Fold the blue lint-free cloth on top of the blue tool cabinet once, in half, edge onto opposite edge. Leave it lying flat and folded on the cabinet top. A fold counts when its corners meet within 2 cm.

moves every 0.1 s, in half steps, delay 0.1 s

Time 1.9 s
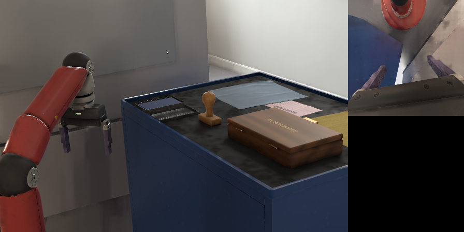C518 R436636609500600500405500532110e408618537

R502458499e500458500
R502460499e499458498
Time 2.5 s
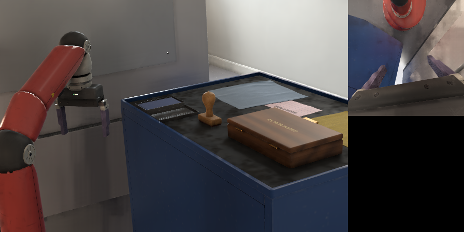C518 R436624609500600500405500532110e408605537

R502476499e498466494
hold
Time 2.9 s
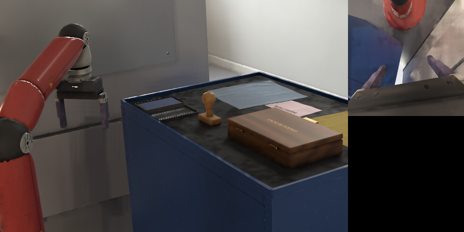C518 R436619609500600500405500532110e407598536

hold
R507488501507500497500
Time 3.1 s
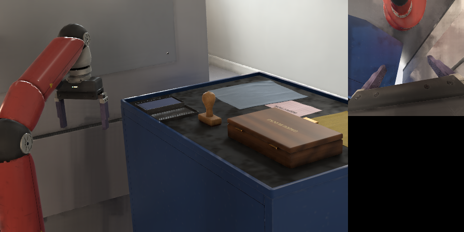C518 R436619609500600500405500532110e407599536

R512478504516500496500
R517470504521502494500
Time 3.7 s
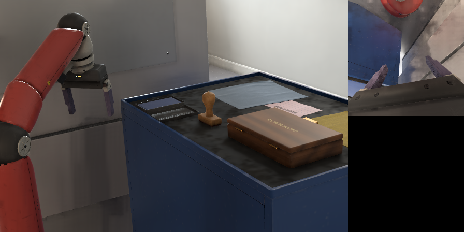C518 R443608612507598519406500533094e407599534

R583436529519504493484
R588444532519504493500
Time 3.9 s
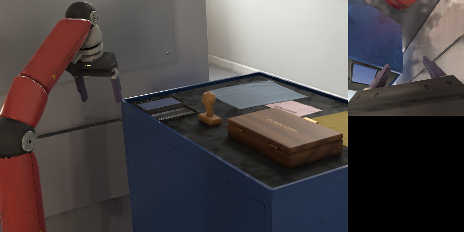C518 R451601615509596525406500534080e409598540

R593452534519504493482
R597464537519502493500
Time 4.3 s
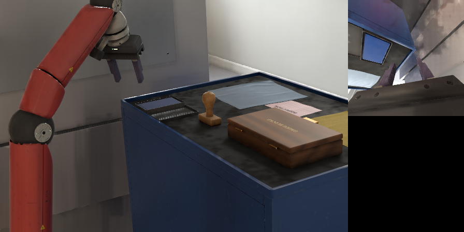C518 R470592622514592538407500536048e416599556

R604486538520504492486
R605494538522504491500
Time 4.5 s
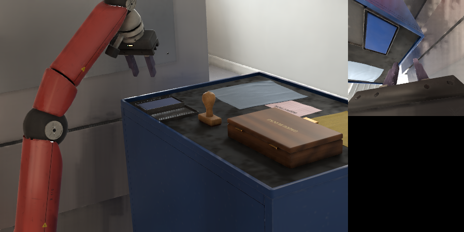C518 R480590627517589543407500537032e422601563

R603500537524504490500
R603508537523504489500
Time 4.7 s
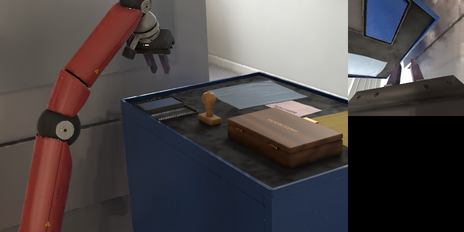C518 R491589631521584550408500539026e428603568

R598514536522502489500
R591520533519502493500
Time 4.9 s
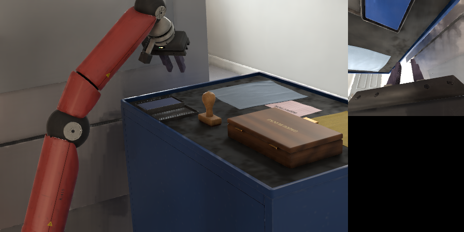C518 R501591635524579556408500540026e433605570

R583524529515504494500
R568524525511504496500
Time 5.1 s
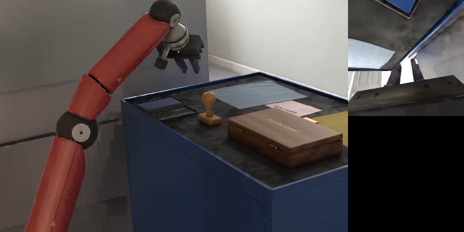C518 R511593638526575561408500540026e437607571

R553524520507504495500
R540520514505502496500
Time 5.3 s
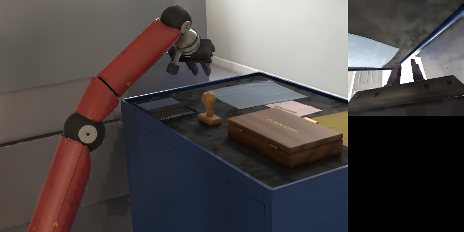C518 R518596641528573563409499541026e441609573

R528516510
R515508505
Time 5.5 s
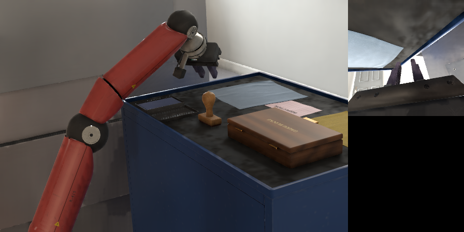C518 R522598643529571563409500542026e443610574

R504502500
hold
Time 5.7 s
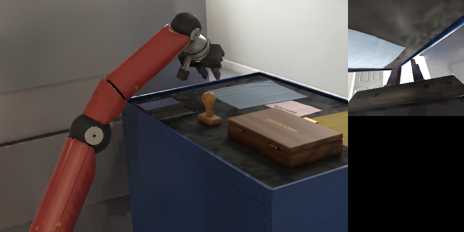C518 R523599643529571564409500542026e444611575

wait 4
R497498497
hold
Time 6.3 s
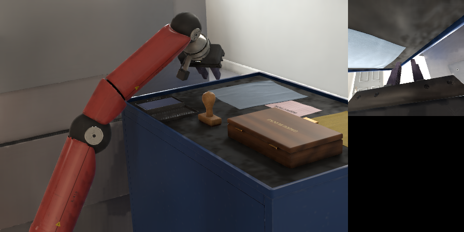C518 R523599643529571564409500542026e444611574

hold
hold
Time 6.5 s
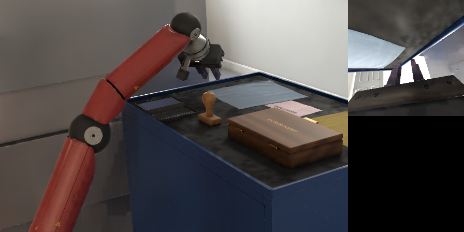C518 R523599643529571564409500542026e444610574

R503508492496500501500
R507518484491500506500
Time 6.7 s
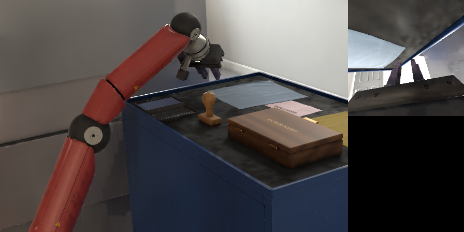C518 R523599643529571563409500542026e444610574

R509526484488500507500
R508528488487500505500
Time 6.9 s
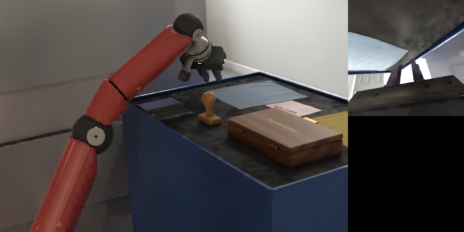C518 R524602641528575561409500542026e446611575

R503526492489500504500
R500520494493500503500
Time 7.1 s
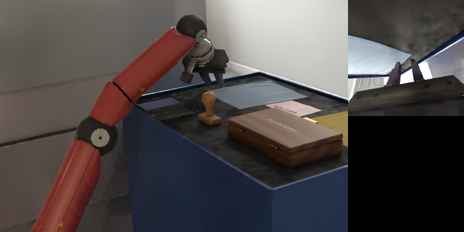C518 R525605640526578557409500542026e448613576

R499514496494500502500
R497508499
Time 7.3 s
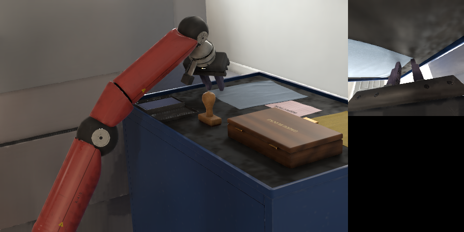C518 R525607640526579555409500542026e448613576

hold
hold
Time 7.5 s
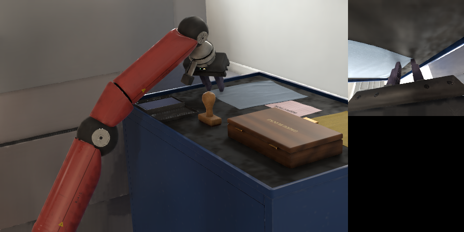C518 R525607640526580555409500542026e448613576

hold
R502504499498500501493
R504504499498500501490
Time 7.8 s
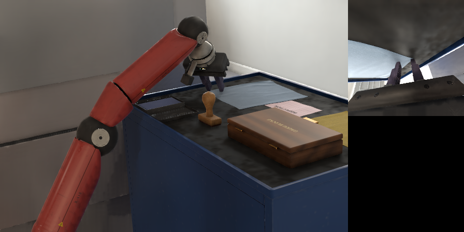C518 R525607640526580555409500542026e448613576

R506504498
R505504496501500502495
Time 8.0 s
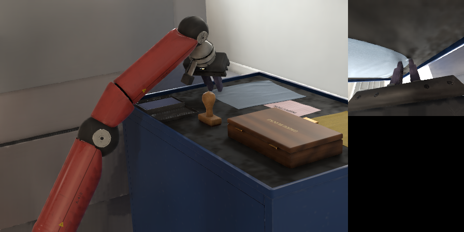C518 R525607640525580554409500542016e449614577

R505504496
R507504495498500501497
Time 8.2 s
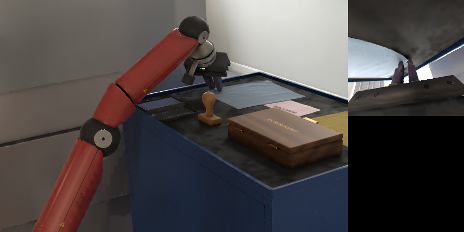C518 R525607639525580555409500542012e450614577

R507504497
R506504498500500500497
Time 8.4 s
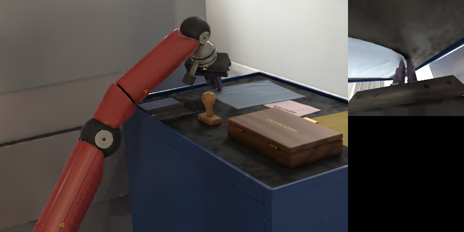C518 R526607639525580555409500542007e451615577

R506504498500502500500
R506504498
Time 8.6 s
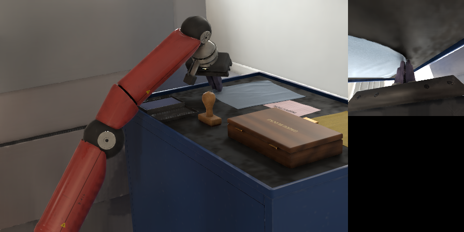C518 R526607639525580555409500542002e452615577

R507504497
R507504495
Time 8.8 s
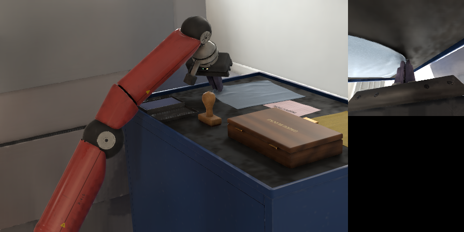C518 R527607639525580554409500542002e452615577

hold
hold
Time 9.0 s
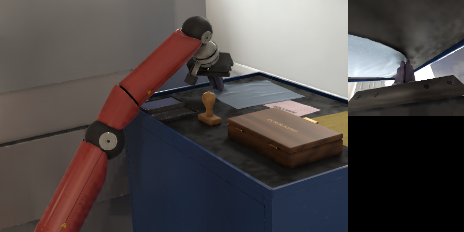C518 R527607639525580554409500542002e453616577

hold
R504496499506500498500
R506486498513500495500
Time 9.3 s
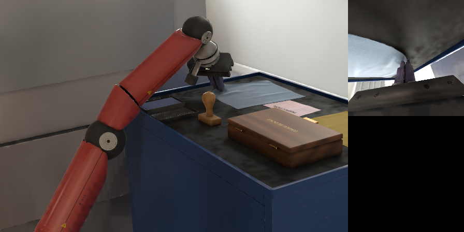C518 R527607638525580554409500542002e453616577

R507468497518506491500
R512450493519512488500
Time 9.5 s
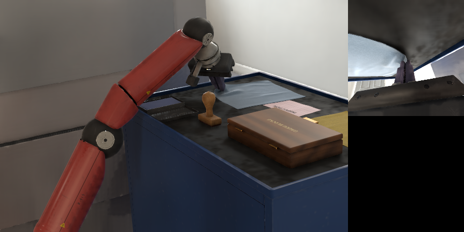C518 R528606638526577558409499542002e450614575

R526452485515522490500
R540466476512530493500
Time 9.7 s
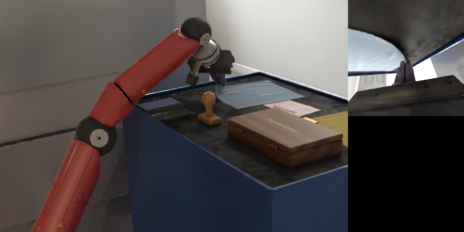C518 R530601638532572562411500546002e448612573

R546482471509534494500
R546488469505536496500
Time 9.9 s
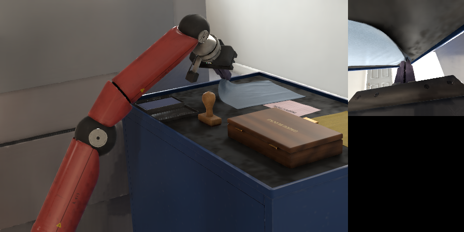C518 R534598636540568561416500555002e448612573

R543494468503538497500
R539496469503538497500
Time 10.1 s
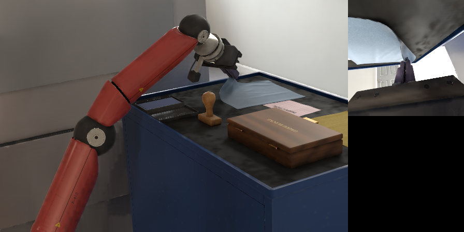C518 R539597633549567557424500565002e447612573

R532494468501538497500
R529496465501536497500
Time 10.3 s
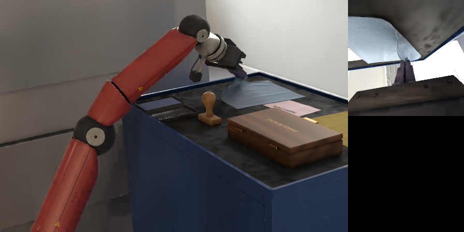C518 R543597630557566550434500575002e447611574

R524500463500536500500
R519500456500538500500
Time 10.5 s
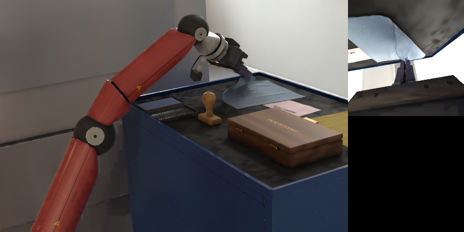C518 R547596626563565542444500583002e446612575

R516502453498538501500
R513504447499538503500
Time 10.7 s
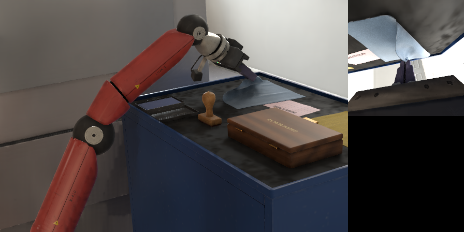C518 R549597622568565533456500590002e446612576

R511504442499536503500
R510502438499534503500
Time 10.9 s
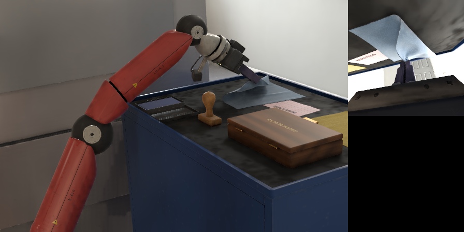C518 R550597618571566526466500594002e445612577

R506498439499528503500
R504496445499520503500
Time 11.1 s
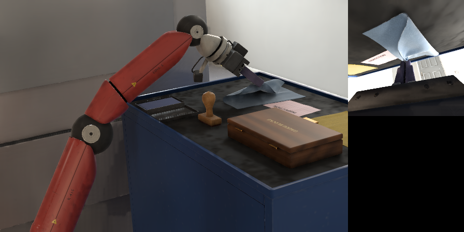C518 R552598610573567514481500598002e445612577

R501496454499512503500
R499494466499506503500
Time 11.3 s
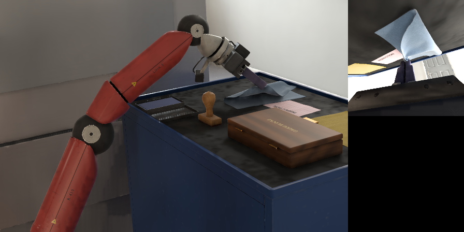C518 R553598604573568508489500599002e446612576

R499496481
R499498492
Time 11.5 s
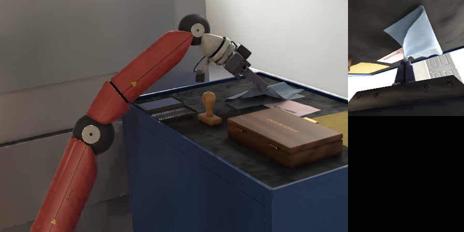C518 R553597601573568506491500600002e446612575

hold
hold
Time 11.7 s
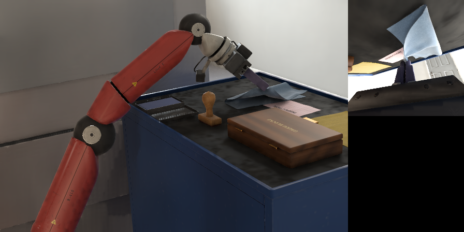C518 R553597600572569506491500600002e447612575

R488500496501504502500e488498509
R475500493500508504500
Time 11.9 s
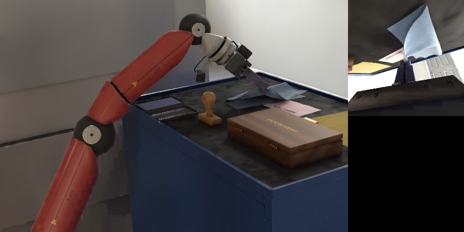C518 R553597600572569506491500600002e447612575

R468500495500516504500
R467502498500522504500
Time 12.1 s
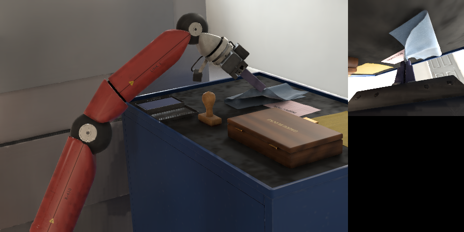C518 R550597599571570503495500600002e445611576

R470506506500526504500
R471508509501528504500
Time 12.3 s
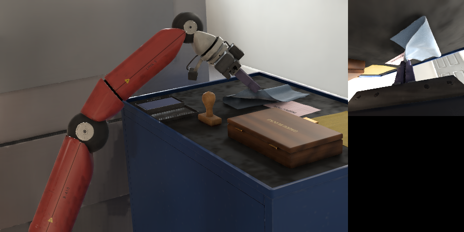C518 R548598599571571499502500600002e443611578

R474510510501530504500
R476514510501528504500
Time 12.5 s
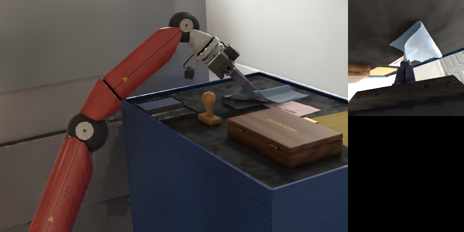C518 R544599601569572490514500599002e442612580

R481520507500524504500
R484520504500520504500
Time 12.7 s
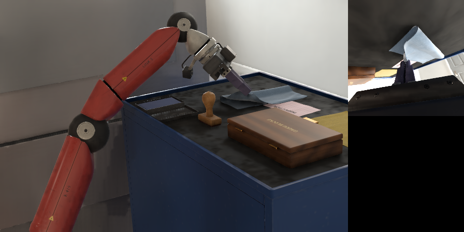C518 R542601602566573484524500597002e442613583

R491520504502512506500
R496516500502506506500
